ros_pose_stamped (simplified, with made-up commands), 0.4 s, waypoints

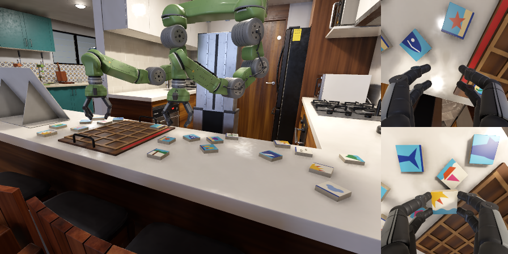R 458 -389 1012, -1 0 -100, -69 72 0, 47, tips 18 -31 146, 18 32 146, -18 32 146, -18 -31 146. L 379 -2 1012, 0 -1 -100, 31 -95 1, 54, tips 18 35 147, 18 -35 147, -18 -34 146, -18 34 147. Base. Camera 1130 413 1225, -87 -41 -26, -43 90 2
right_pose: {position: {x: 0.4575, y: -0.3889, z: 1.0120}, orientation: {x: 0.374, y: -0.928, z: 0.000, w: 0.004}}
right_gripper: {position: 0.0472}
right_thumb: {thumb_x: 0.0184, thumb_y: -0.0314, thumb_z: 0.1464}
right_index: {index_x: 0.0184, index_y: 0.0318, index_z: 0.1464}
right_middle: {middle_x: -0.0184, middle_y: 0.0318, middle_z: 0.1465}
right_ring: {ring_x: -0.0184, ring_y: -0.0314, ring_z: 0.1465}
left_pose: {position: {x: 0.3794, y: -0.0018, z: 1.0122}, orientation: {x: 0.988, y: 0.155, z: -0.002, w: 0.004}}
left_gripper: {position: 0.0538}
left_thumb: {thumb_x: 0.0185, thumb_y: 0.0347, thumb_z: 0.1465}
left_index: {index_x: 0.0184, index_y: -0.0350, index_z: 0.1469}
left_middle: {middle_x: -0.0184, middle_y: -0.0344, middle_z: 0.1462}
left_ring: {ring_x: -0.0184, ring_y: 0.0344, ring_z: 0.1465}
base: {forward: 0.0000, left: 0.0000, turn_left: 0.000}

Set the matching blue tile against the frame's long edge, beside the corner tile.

right_pose: {position: {x: 0.5245, y: -0.2956, z: 1.0120}, orientation: {x: 0.598, y: -0.801, z: -0.001, w: 0.024}}
right_gripper: {position: 0.0323}
right_thumb: {thumb_x: 0.0184, thumb_y: -0.0224, thumb_z: 0.1450}
right_index: {index_x: 0.0184, index_y: 0.0187, index_z: 0.1438}
right_middle: {middle_x: -0.0184, middle_y: 0.0188, middle_z: 0.1438}
right_ring: {ring_x: -0.0184, ring_y: -0.0185, ring_z: 0.1438}
left_pose: {position: {x: 0.3878, y: 0.1083, z: 1.0094}, orientation: {x: 0.955, y: 0.297, z: 0.000, w: 0.001}}
left_gripper: {position: 0.0539}
left_thumb: {thumb_x: 0.0185, thumb_y: 0.0348, thumb_z: 0.1465}
left_index: {index_x: 0.0184, index_y: -0.0351, index_z: 0.1462}
left_middle: {middle_x: -0.0184, middle_y: -0.0344, middle_z: 0.1464}
left_ring: {ring_x: -0.0184, ring_y: 0.0343, ring_z: 0.1465}
base: {forward: 0.0001, left: -0.0002, turn_left: 0.000}
